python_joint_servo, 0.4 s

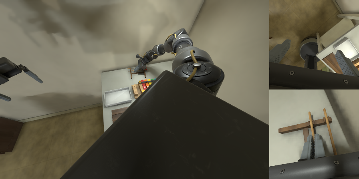R joints 68 65 -120 62 -5 36 -117, 528 -556 27, 43 48 -77, 74 -67 0, 5. L joints 116 6 -109 72 -84 30 153, 590 102 373, 0 0 -100, 0 -100 0, 110. Torso joints 791. Base. Head -49 57. Camera 96 -53 693, 36 -41 -84, -75 -66 0
right.servo_j([1.193, 1.133, -2.099, 1.081, -0.085, 0.632, -2.045])
right.gripper.move(0.005)
left.servo_j([2.031, 0.107, -1.903, 1.252, -1.460, 0.520, 2.667])
left.gripper.move(0.110)
torso.move(0.791)
base.move(0.000, 0.000, 0.000)
head.move(-0.851, 1.001)

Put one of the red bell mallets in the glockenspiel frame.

right.servo_j([1.217, 1.145, -2.105, 1.102, -0.103, 0.627, -2.051])
right.gripper.move(0.004)
head.move(-0.849, 1.001)
